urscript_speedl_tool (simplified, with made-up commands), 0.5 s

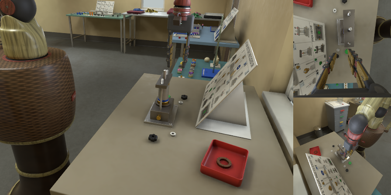R 129 263 857, -1 100 -1, -97 0 26, 42. Base. Camera 1263, 1 44 90, 100 -3 0

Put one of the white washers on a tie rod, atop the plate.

speedl(in_tool([-0.050, -0.051, 0.203, 0.00, 0.00, 0.00]), a=5)
rq_move(184)
set_base([0.000, 0.000, 0.000])
